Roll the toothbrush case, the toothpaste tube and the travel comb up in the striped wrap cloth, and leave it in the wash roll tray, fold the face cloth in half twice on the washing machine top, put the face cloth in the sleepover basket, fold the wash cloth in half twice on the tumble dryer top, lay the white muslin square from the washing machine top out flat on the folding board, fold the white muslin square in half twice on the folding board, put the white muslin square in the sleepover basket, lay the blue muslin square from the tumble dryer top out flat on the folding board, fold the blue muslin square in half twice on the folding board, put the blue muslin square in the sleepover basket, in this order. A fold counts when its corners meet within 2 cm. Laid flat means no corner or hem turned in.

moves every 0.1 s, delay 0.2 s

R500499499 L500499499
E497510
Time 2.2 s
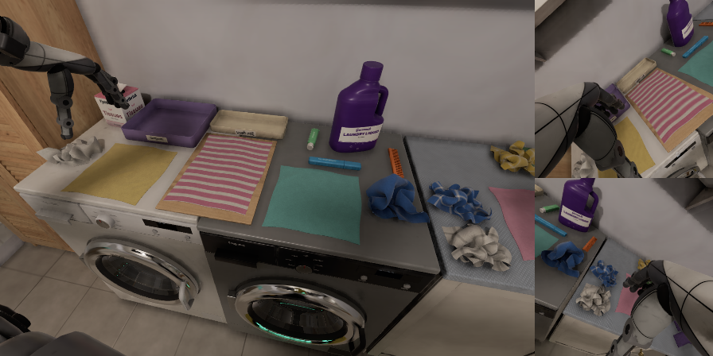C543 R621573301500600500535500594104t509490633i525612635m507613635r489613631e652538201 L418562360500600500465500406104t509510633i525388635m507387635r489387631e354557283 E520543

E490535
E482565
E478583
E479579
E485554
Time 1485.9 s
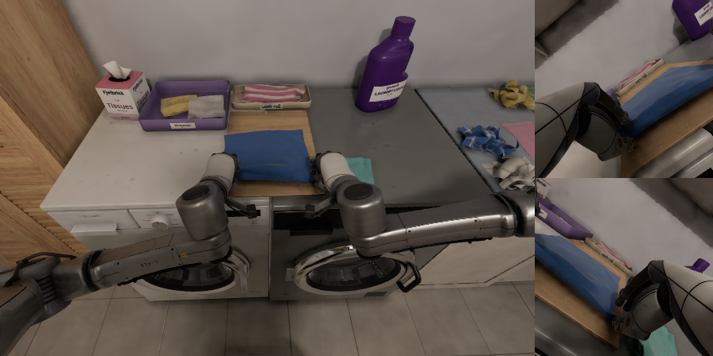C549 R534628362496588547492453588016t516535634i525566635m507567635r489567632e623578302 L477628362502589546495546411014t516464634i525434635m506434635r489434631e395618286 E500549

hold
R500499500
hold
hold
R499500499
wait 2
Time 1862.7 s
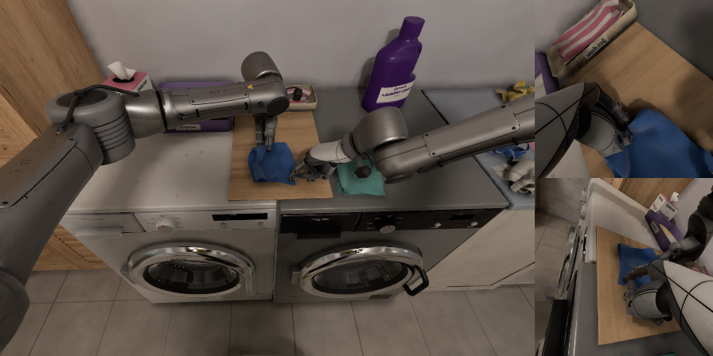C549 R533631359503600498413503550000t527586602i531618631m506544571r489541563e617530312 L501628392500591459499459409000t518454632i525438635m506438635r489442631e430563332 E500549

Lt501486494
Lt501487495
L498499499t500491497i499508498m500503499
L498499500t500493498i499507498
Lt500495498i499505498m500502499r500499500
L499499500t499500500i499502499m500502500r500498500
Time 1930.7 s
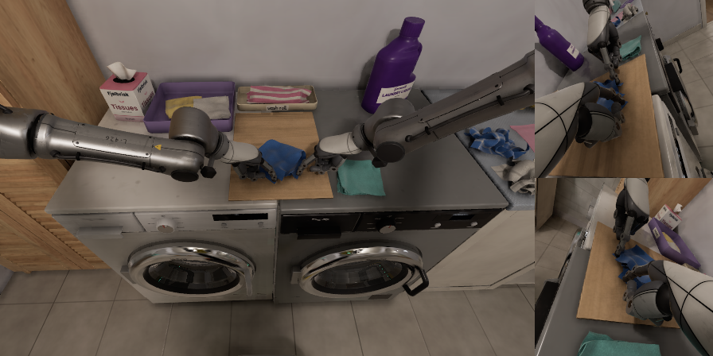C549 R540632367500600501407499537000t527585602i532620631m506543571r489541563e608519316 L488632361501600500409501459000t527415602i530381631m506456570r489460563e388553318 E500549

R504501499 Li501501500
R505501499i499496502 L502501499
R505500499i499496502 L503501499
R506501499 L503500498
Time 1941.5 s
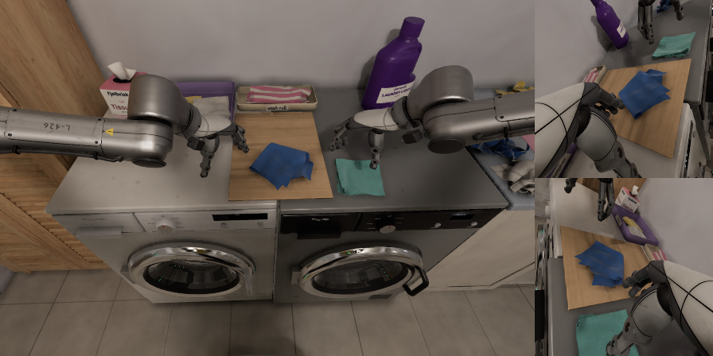C549 R554611365500600501425500567093t510498635i525611635m506603635r487600633e631520294 L474610361500600500435500424104t509510633i525387635m506387635r488386631e375545308 E500549

Rt500499500i500499500m500501500r500504499 Lt500498501i500502501m500501501r500501500
R495500500501501501500t501504501i500496501m500496500r500498500 L499500500500498500500t500497501i500503501r500504500
R487501501502503502500t500506501i500498500m500499500r500495500 L498500501500497500500t500492502i500504501m500503500r500507500
R482502502502505503500t500511502i500496501m500499500r500496500 L498500501500496500500t500499500i499500500m500501500r500501500
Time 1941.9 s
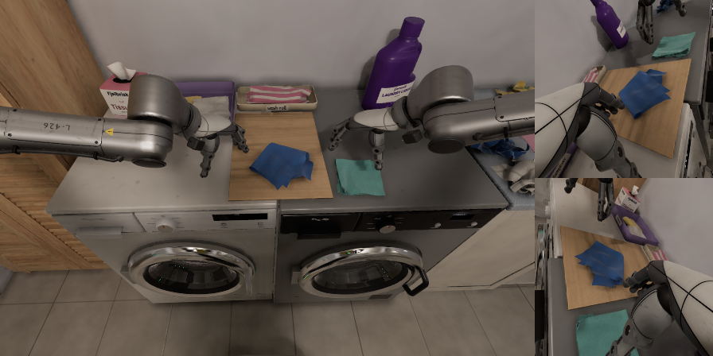C549 R554611365500600501426500567104t509491633i525611635m506610635r489611631e631520295 L474610361500600500435500424104t509510633i525388635m506387635r488387631e375545308 E500549

R481502502503505503500t500501500i500497500m500497500r500498500 L498500501500495501500t500499500i500501500m500504500r500502500
R481502502504505503500t500502499i500494500m500493500r500496500 L498500501500495501500t500498499i500503499m500505500r500504500
R481501502504505503500t501503499i500492500m500491500r500495500 L498499501500496500500t501496500i500508499
R481501502503505503500t501508500i500491500m500490500r500492500 L497500501500496500500t501494500i500509499m500506500r500505500
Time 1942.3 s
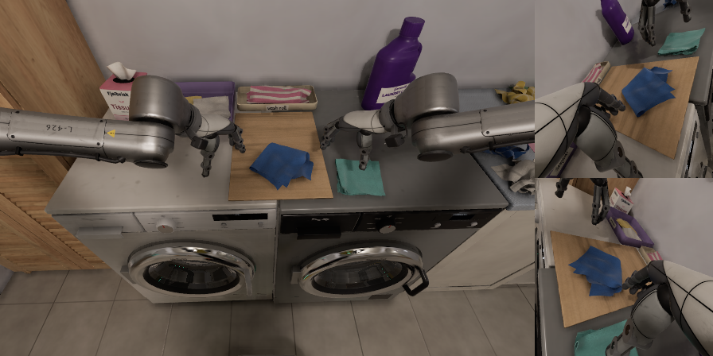C549 R547612366497600504430495571092t510498635i525606636m506607635r489606631e631526297 L474611362500600499440499420098t509506634i525393636m506391636r488392631e376546309 E500549

R481501502503505503500t502510500i500490500m500490500r500491500 L497500501500495500500i500502500m500505500r500505500e502500502
R481502502503505503500t502510500i500490500m500489500r500490500 L498500501500495500500t501494500i500503500m500507500r500508500e502500503
R482502502504504503500t502509500i500491500m500495500r500490500 L498499501501496500500t501493500i500505500r500505500
R481501502504504503500t501509500i500491500m500495500r500490500 L498500501501496500500t502491500i500509500m500507500r500505500
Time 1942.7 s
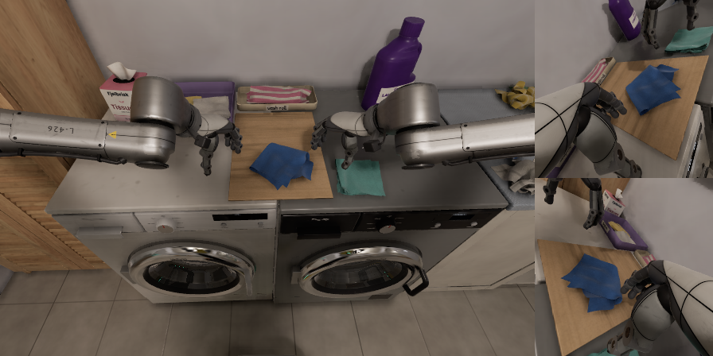C549 R539612368493599509436489576071t511507634i525594636m506594635r489596631e631535300 L473611363500600499445499416084t510499634i525400636m506398635r489399631e376546309 E500549

R481501502504505503500t501508500i500496500m500495500r500495500 L498500501500495500500t501492500i500504500r500505500
R481503502504506503500t501509500i500495500m500491500r500495500 L498500501500495500500t501491500i500504500m500507500r500508500
R482505501505506504500t500503500i500494500m500495500r500495500e491526509 L499501501500495500500t501497500i500505500r500505500
R483510500508506505500t500503500m500495500r500495500e493534505 L500501501500495500500t501497500i500508500m500507500r500506500
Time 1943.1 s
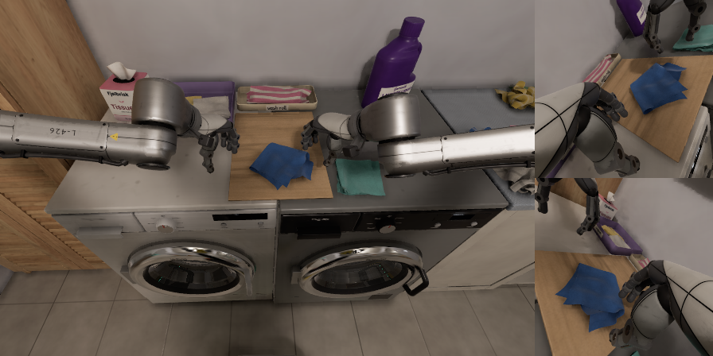C549 R531613370490598515442482580052t513518634i525585636m506586636r489586631e628544303 L472611363500600500451500413066t512489634i525408636m506406635r489406631e376547309 E500549

R484515499511507506500t501503500i500494500m500495500r500495500 L501501501500495501500t501497500i500505500r500505500
R485518499512508507500t501504500i500494500m500495500r500495500 L501501501500495501500t501494500i500505500m500507500r500508500
R485519499513508508500t501504500m500495500r500495500 L500501501500496500500t501491500i500505500r500505500
R488521498510506506500t501504500m500496500r500496500 L500500500500497500500t502490500i500508500m500507500r500506500
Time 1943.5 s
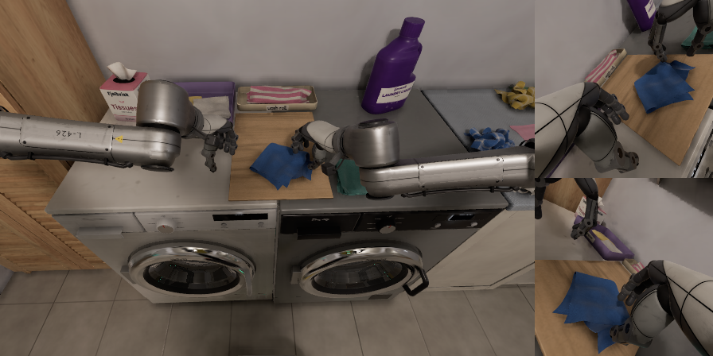C549 R524618371485595527452469582039t514523634i525578636m506579636r489579631e626558305 L472612364500600499458499409054t513484634i525415636m506413635r489414631e378548310 E500549

R493523497505503503500t500505499i500496499m500498499 Lt501496500r500505500
R497517498502501501500t501510498i500494498m500497499 L500499499t500497500i500506500m501505500r500505500
R500508499t500499500i500499500m501500500r500499500 Lt500497500m501505500r500505500
R500501499t500498501i500503501m500500501 Lt500499500m500501500
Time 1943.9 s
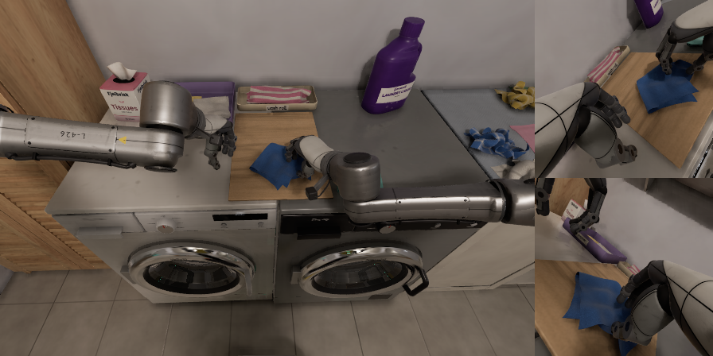C549 R519627371481590539461457581029t515528634i525572635m506574635r489575631e622578303 L472612365500600499461499408037t514475634i524423636m506421635r489422631e378549311 E500549

Lt500493498i500505499m500502499
Lt500499500i501500500m500502500
Lt500497500i500502500m500502500
Lt500494499i500503499m500503500
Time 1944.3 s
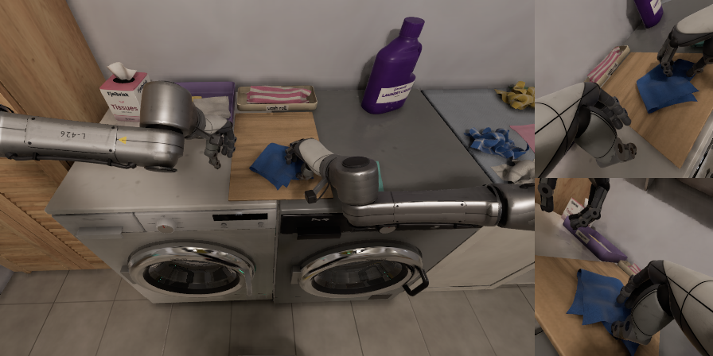C549 R519628371481590539461456581030t515528634i525573636m506574636r489574631e622580302 L472612365499600499461499408028t515471633i525428635m507424635r489426631e378549311 E500549

R501499500 Lt500501500i500499500m500501500
hold
hold
hold
hold
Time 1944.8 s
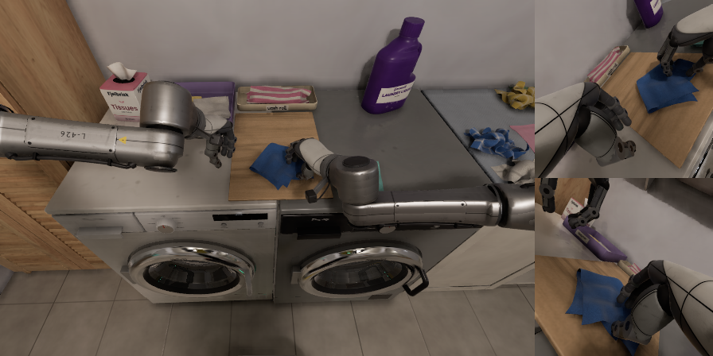C549 R519628371481590539461456581030t515528634i525574636m506574636r489574631e622580302 L472612365499600499461499408027t515470634i525428635m507427635r489426631e378549311 E500549

hold
R500501499
R500502499
R500502499
R500502499t500499500
hold
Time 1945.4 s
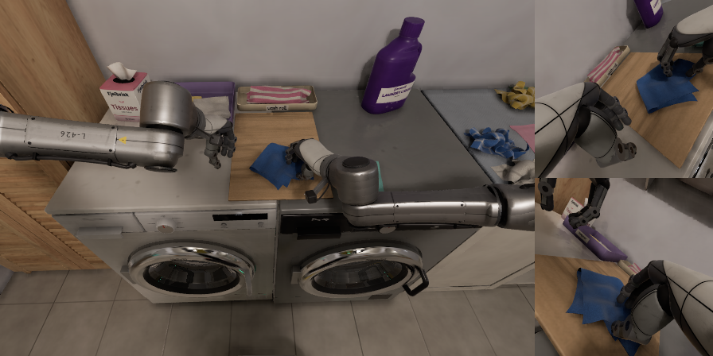C549 R519628371481590539461456581029t515529634i525574636m506574636r489574631e622581302 L472612365499600499461499408029t515472634i525427635m507427635r489426631e378549311 E500549

Rt500497501
hold
Rt499496501
hold
R500500499t499495500
hold
Rt499495500
hold
Rt499495501
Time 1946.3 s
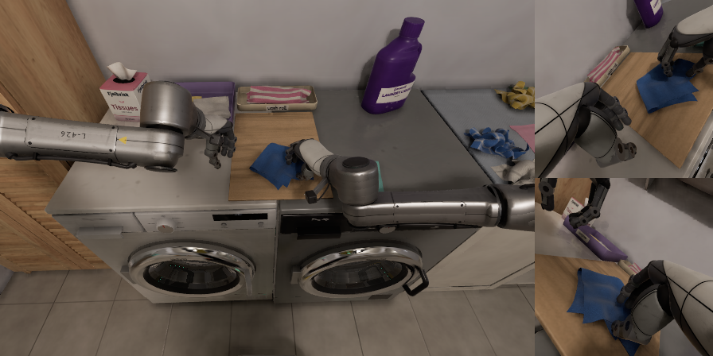C549 R519628371481590539461456581029t515529634i525574636m506574636r489574631e622581302 L472612365499600499461499408029t515472634i525427635m507427635r489426631e378549311 E500549

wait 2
R501501499
R502501497
R504500496
R505500496
R504500496t499495501
R504500496
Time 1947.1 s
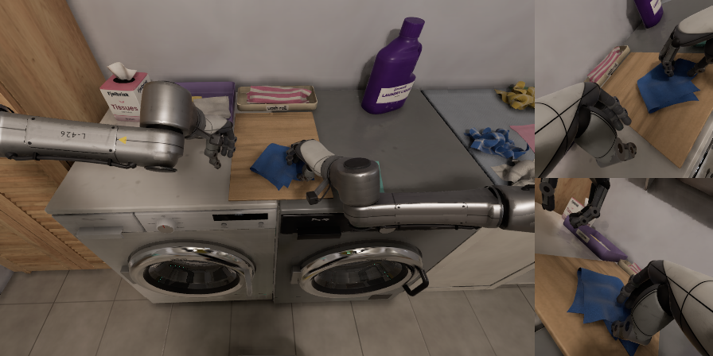C549 R520628370481590539461456581030t515528634i525574636m506574636r489574631e623581301 L472612365499600499461499408029t515472634i525427635m507427635r489426631e378549311 E500549

R504500496t499495501
R504500496
R504501496t499495501
R505501496
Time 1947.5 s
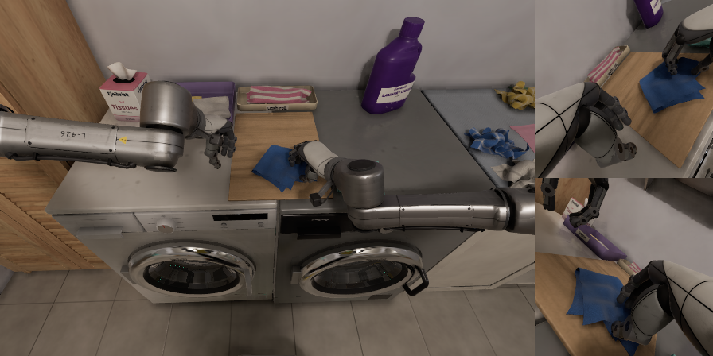C549 R522628369481590539461456581030t515528634i525574636m506574636r489574631e624580300 L472612365499600499461499408029t515472634i525427635m507427635r489426631e378549311 E500549

R505500496
R504500496t499494501
R504500496
R504501496
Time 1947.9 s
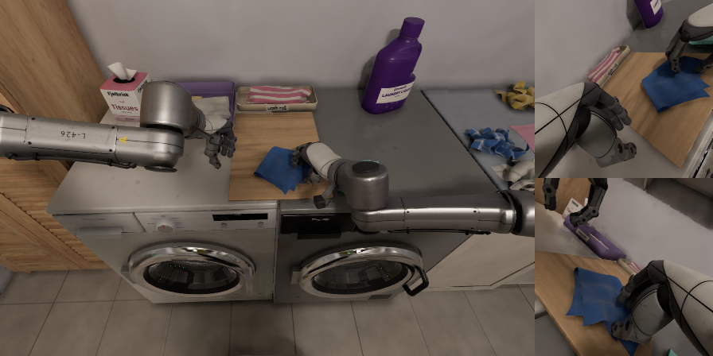C549 R523628368481590539461456581030t515528634i525574636m506574636r489574631e626580298 L472612365499600499461499408029t515472634i525427635m507427635r489426631e378549311 E500549

R504500497
R502500498
Rt499495500
hold
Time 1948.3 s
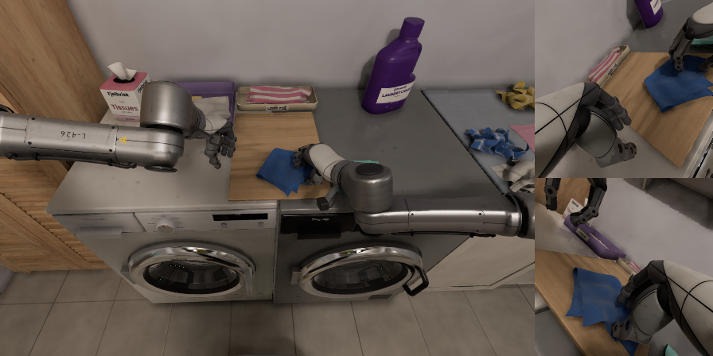C549 R525628367481590539461456581030t515527635i525574636m506574636r489574631e627580297 L472612365499600499461499408029t515472634i525427635m507427635r489426631e378549311 E500549

hold
hold
R498493497497500498500
R496487496494501496500
R493485495492500496500t500501500
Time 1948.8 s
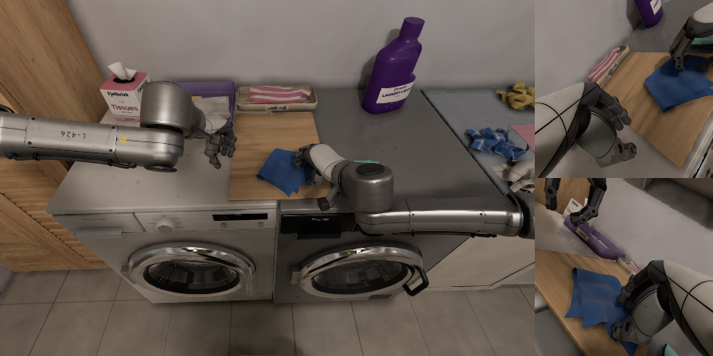C549 R525628366481590539461457581031t515526634i525574636m506574636r489574631e627580297 L472612365499600499461499408029t515472634i525427635m507427635r489426631e378549311 E500549

R491490494491499495500t501503500r500501500
R488495493491499495500t501504500
R485499493491498495500t500502500i500501500
R483501494490498494500
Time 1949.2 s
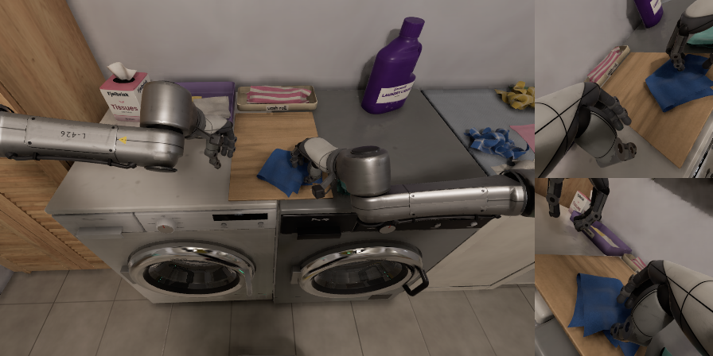C549 R522624364487595528458469586032t514525634i525574636m506574636r489574631e625571303 L472612365499600499461499408029t515472634i525427635m507427635r489426631e378549311 E500549

R484501494490498494500
R485504494491498495500e481484519
R488507496492498496500
R492511498492499496500
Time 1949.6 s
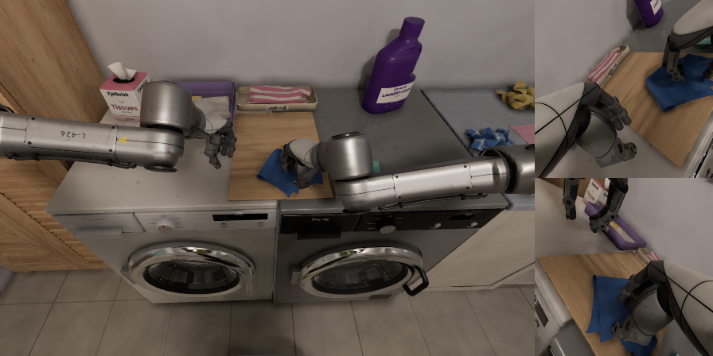C549 R516625361494599514454485588032t515527634i525575636m506574636r489575631e618565311 L472612365499600499461499408029t515472634i525427635m507427635r489426631e378549311 E500549

R496513499493500496500
R499509499
hold
hold
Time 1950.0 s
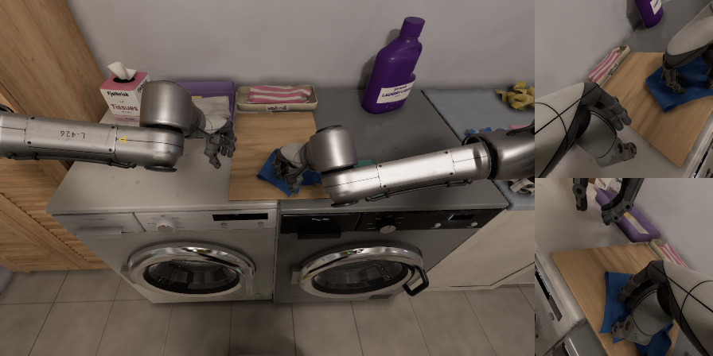C549 R513630360500600503453497588032t515527634i525575636m506574636r489575631e611562316 L472612365499600499461499408029t515472634i525427635m507427635r489426631e379549311 E500549

Rm501501500
hold
R500501499
R500502499
R500503499
R500503499499500500500m499500500
hold
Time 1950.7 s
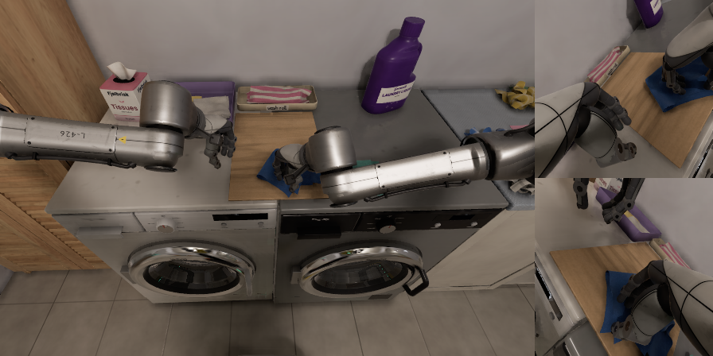C549 R513630360499600503453497588032t515527634i525574636m507574635r489575631e611562317 L472612365499600499461499408029t515472634i525427635m507427635r489426631e378549311 E500549

Ri501500500
hold
R501502498m500501500
Rt500501500i500501500
Rt500501499
hold
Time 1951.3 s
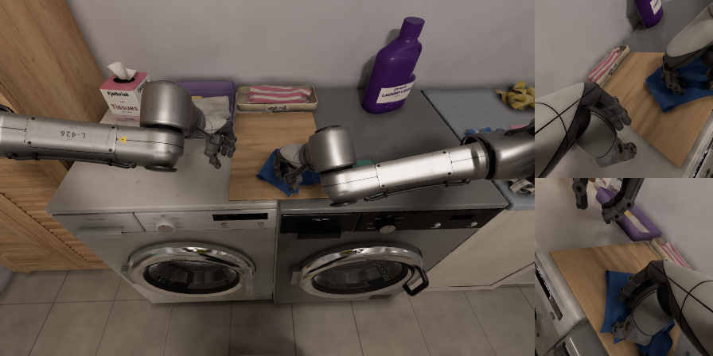C549 R513630360499600503453497588032t515527634i525575635m506575635r489575631e611562317 L472612365499600499461499408029t515472634i525427635m507427635r489426631e378549311 E500549

R500502499
Rm501500500
hold
Rt500501500i500499500r500498500
R500502498500500500500t500506499i500497499m500499499r500495500
R500502498501500500500t500506499
Rt500504499m500499500
R501502499t500501500
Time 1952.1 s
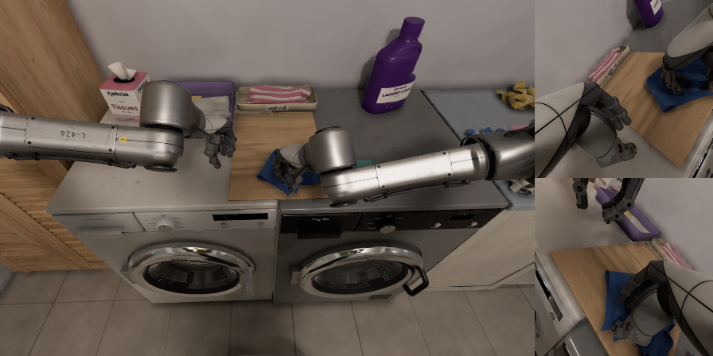C549 R513631360499600503453497588027t515530633i525573635m507574634r489571631e611563317 L472612365499600499461499408029t515472634i525427635m507427635r489426631e378549311 E500549

Rt499500500
Ri500499501r500499500
R501503498t499499501i500500501
Rt499498501
Rr500499500
Rm500499500r500498500
hold
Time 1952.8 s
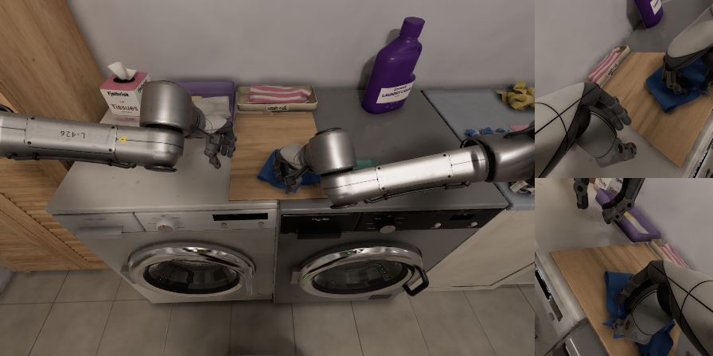C549 R513631360499600504453496588025t516532633i525572635m507573635r489569631e611563316 L472612365499600499461499408029t515472634i525427635m507427635r489426631e378549311 E500549

Rt499497500
hold
R501503499500500500500m500500501
hold
R501503498500500500500
hold
R501503498500500500500
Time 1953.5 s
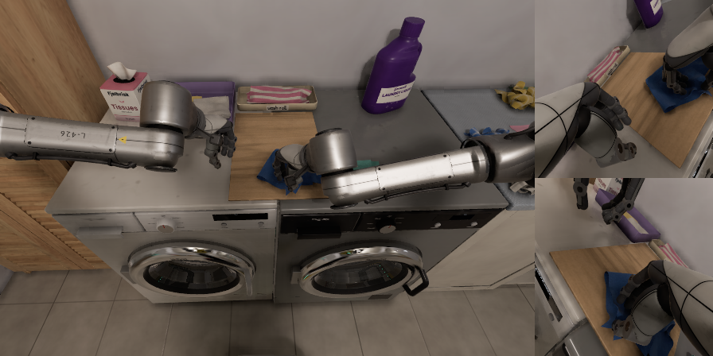C549 R513631361498600504453495588026t515530633i525572635m507572635r489567631e611563316 L472612365499600499461499408029t515472634i525427635m507427635r489426631e378549311 E500549

hold
hold
R501502499
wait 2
Rr500501500
R500503499500500500500t500498501r500503500
R500503499501500500500i500501500r500505500
R500503500t500502500i500498500m500499500r499500500
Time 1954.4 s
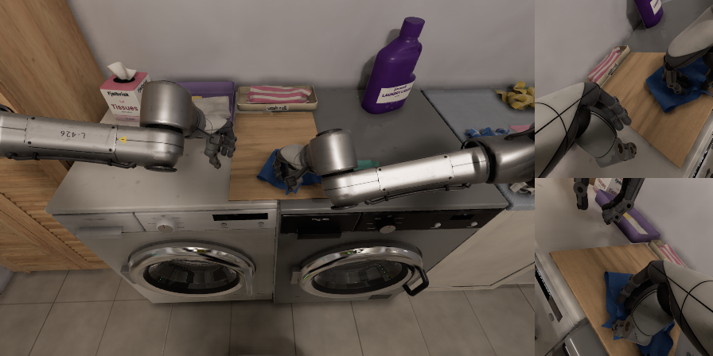C549 R513631360498600505453495588026t515530633i525572635m507572635r489568631e612564316 L472612365499600499461499408029t515472634i525427635m507427635r489426631e379549311 E500549

R500503500501500501500t500509498i499495499m500497499r500497500
R500503500502500501500t501516496i499491498m499495498
R500503500t501517495i499491497m499494498r500497500
R500502500501500501500t500512497i500492498
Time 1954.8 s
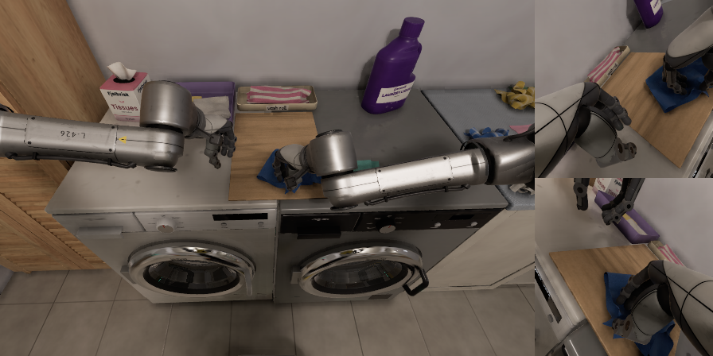C549 R513631361497600506453493588019t516534633i524569635m507570635r489568631e612564316 L472612365499600499461499408029t515472634i525427635m507427635r489426631e378549311 E500549

R500501500501500501500t499505499m500497500r500498500
Rt499502500i500497500r500498500
Rt499499501r500497500
Rt498497502i500500501m500499501r500497500
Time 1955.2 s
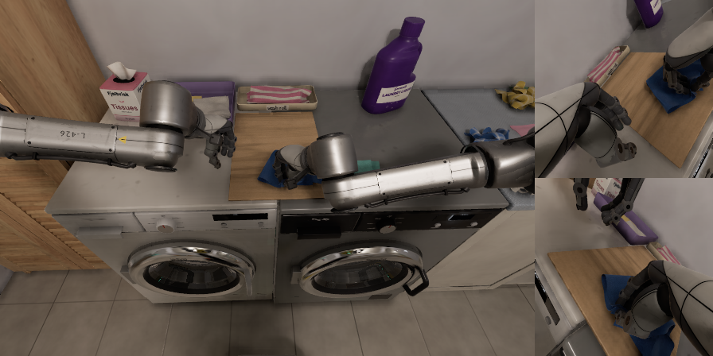C549 R512631361496600508453491588002t518546630i524563633m506565633r489565631e612566315 L472612365499600499461499408029t515472634i525427635m507427635r489426631e378549311 E500549

Rt498495502i500501501r500497500
Rt498495502
Rt499495501i500502501
R501502499501500500500t499495501i500503501m500501501r500501500
Rt499494502i501503502m501502501r500504500
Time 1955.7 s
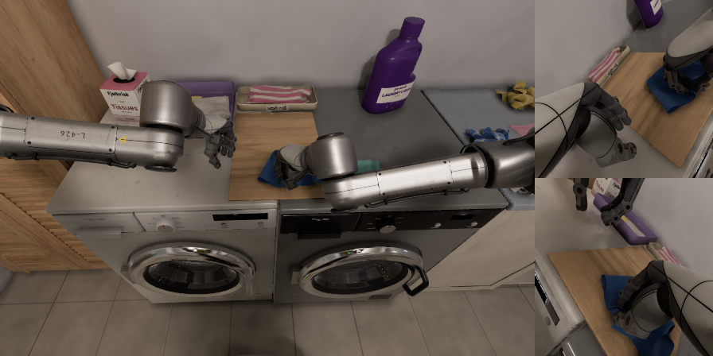C549 R512631361496600508453491588005t517542632i524562634m506564634r489562631e612566315 L472612365499600499461499408029t515472634i525427635m507427635r489426631e378549311 E500549

R500503500502500501500t499494502i501504501
R500503500t499500500i500501500m501500500r500499500
R500503500501500501500t500508498i499496499m500497499r500495500
Rt501513496i499492498m499495498
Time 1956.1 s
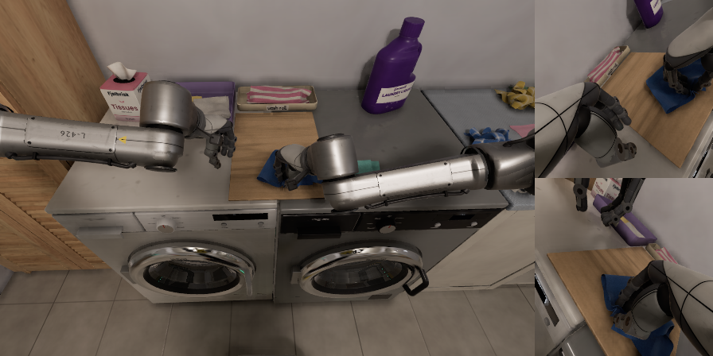C549 R512631362495599510453489587009t517539633i525564635m507565635r489565631e612567315 L472612365499600499461499408029t515472634i525427635m507427635r489426631e379549311 E500549

R500502500t501512496
R501501499501500500500t500508497
Rt500505499i500496499m500498500
Rt499503499i500497499
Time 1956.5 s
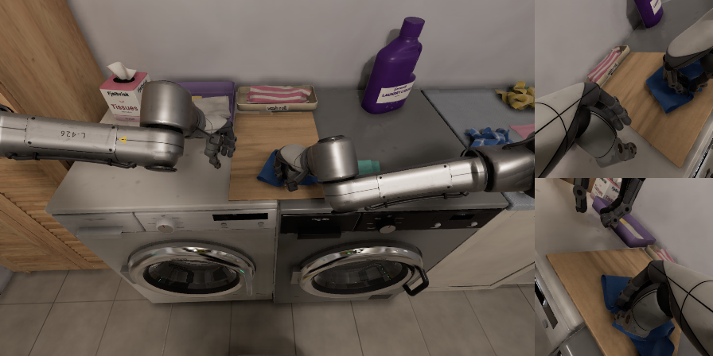C549 R512631362495599511453488587001t518545632i524562634m506562634r489560631e613567314 L472612365499600499461499408029t515472634i525427635m507427635r489426631e379549311 E500549

R500502499t500507497i499494498m500497499r500499500
Rt500512495i499492497m500495498r500498500
Rt500512495
Rt500512496
Rt500512496
Rt500512496
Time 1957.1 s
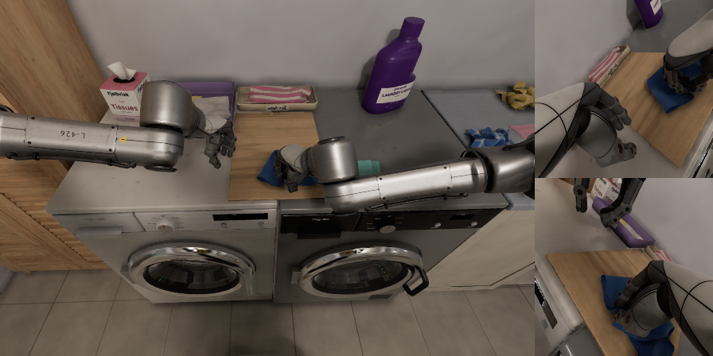C549 R512631362495599512453487587000t518546632i525561634m506562634r489558631e613568314 L472612365499600499461499408029t515472634i525427635m507427635r489426631e378549311 E500549

Rt500512495i498492497
Rt500512495
Rt500512495
Rt500512495
R500498499t500512495
R500495500499500500500t500512495
R500493500498501499500t500511495
R500490500498501499500t500511496
R500489499498500499500t500511496m500496499
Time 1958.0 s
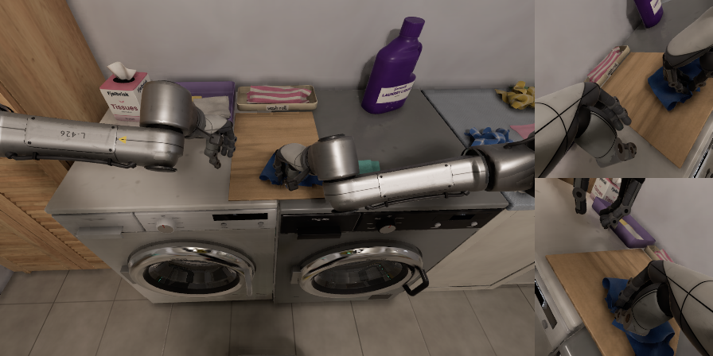C549 R512630362495599511453488587000t518546632i524561634m506561634r489558631e613567314 L472612365499600499461499408029t515472634i525427635m507427635r489426631e378549311 E500549

R500489500498500499500t500511496
R500489500t500512495r500499500
R500488500498500499500t501512495i499491497m500496498
R501489500498500499500t501512495
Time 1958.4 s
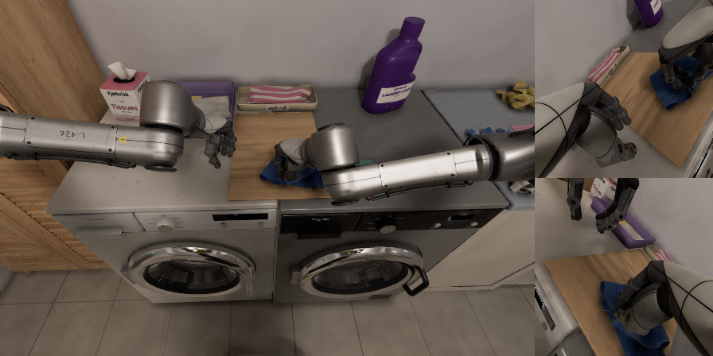C549 R512626362496600508453491588000t518547632i524561634m506560635r489558631e612563316 L472612365499600499461499408029t515472634i525427635m507427635r489426631e378549311 E500549

R500488501498500499500t500512495
R500490500t501512495
Rt501512495
Rt501512495
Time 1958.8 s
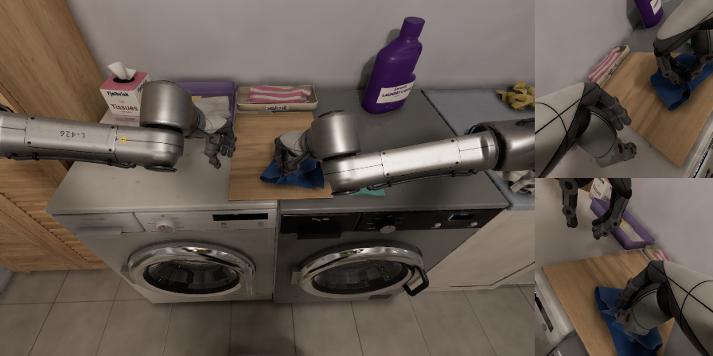C549 R512621363497600505453495588000t518547632i525561634m507560634r489557631e612558317 L472612365499600499461499408029t515472634i525427635m507427635r489426631e378549311 E500549

Rt501512495
Rt501512495
R501497501t501512495
R502492505500499500500t501512495
R502488509t501512495
R502487510500499500500t501512495e499486502
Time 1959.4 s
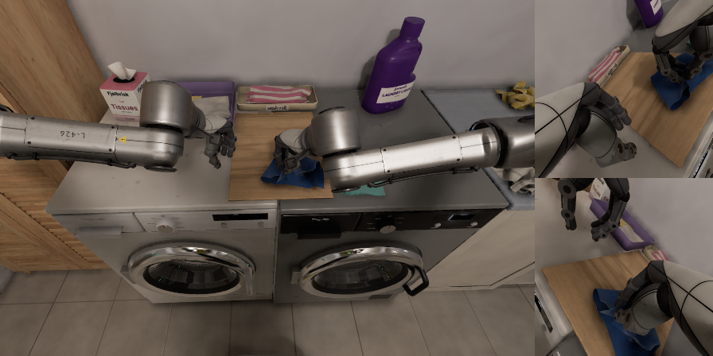C549 R512620363498600505453495588000t518547632i525561634m507560634r489557631e612557317 L472612365499600499461499408029t515472634i525427635m507427635r489426631e378549311 E500549

R502487509500498500500t501512495e499484502
R503488509t501512495e500486501
R503487510500499500500t501512495e499490501
R503487510500498500500t501512495
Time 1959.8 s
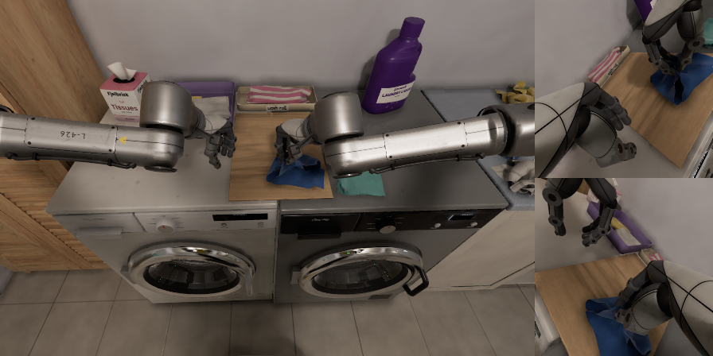C549 R513616367498600504451495587000t518547632i525561634m507560634r489557631e612552317 L472612365499600499461499408029t515472634i525427635m507427635r489426631e378549311 E500549

R503487510500498500500t501512495
R505490510500498500500t501512495
R505490511501496500500t501512495
R507492511501495500500t501512495
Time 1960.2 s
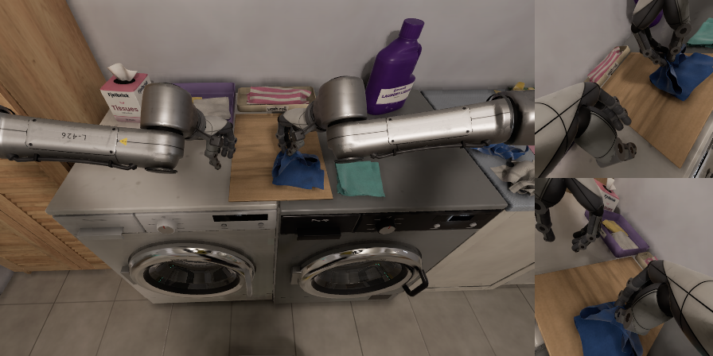C549 R514612372498600504449495586000t518547632i525561634m507560634r489557631e612548317 L472613365499600499461499408029t515472634i525427635m507427635r489426631e378550311 E500549

R508493511500495500500t501512495
R508494512500495500500t501512495
R508494512500495500500t501512495
R508493512500494500500t501512495
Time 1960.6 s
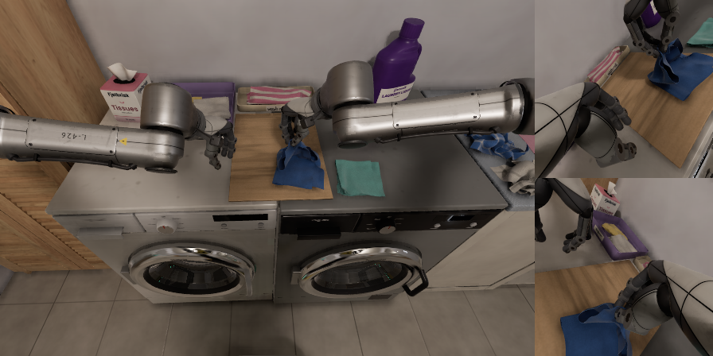C549 R517608377497600504443495582000t518547632i525561634m507560634r489557631e613544317 L472613365499600499461499408029t515472634i525427635m507427635r489426631e378550311 E500549

R509494511500494500500t501512495
R511498510500495500500t501512495
R512502509501496501500t501512495
R513503508501496500500t501512495
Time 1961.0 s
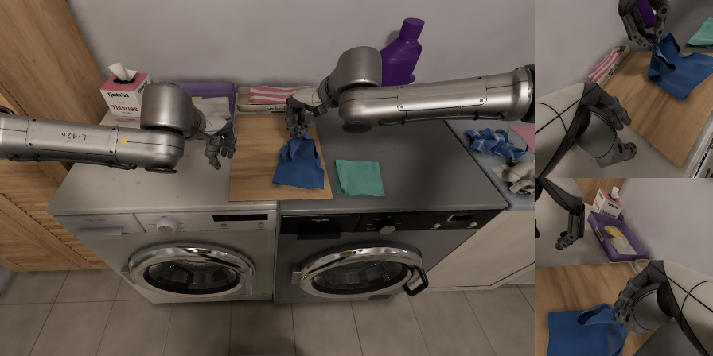C549 R520606382497600504437496577000t518547632i525561634m507560634r489557631e614540316 L472613365499600499461499408029t515472634i525427635m507427635r489426631e378550311 E500549

R514504507500495500500t501512495
R513504507500495500500t501512495
R512504507500495500500t501512495
R512503507500495500500t501512495
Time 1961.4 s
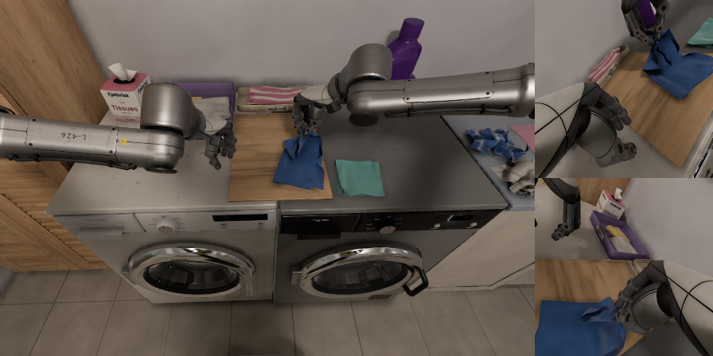C549 R526608386497600504431495573000t518547632i525561634m507560634r489557631e615539315 L472613365499600499461499408029t515472634i525427635m507427635r489426631e378550311 E500549

R512503504500495500500t501512495
R509504498500496500500t501512495e500495499
R505504491500497500500t501512495e502499498
R501503486500497500500t501512495e504502497
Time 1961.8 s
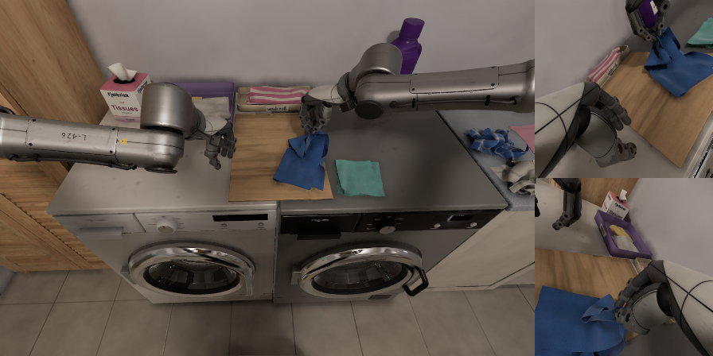C549 R531610389496600503426495567000t518547632i525561634m507560634r489557631e616538314 L472613365499600499461499408029t515472634i525427635m507427635r489426631e378550311 E500549

R500503484500497500500t501512495e504501497
R500503483500497500500t501512495e504501497
R500504483500496500500t501512495
R500504483500496500500t501512495
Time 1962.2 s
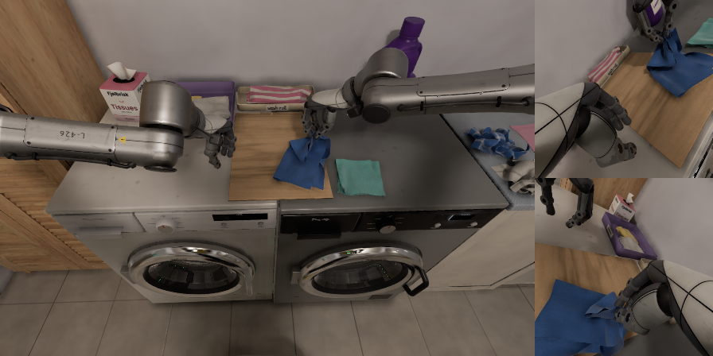C549 R532611385496600503423495564000t518547632i525561634m507560634r489557631e618536312 L472612365499600499461499408029t515472634i525427635m507427635r489426631e378549311 E500549

R500505484500497500500t501512495
R499505484500498500500t501512495
R498507485500498500500t501512495
R498509486t501512495
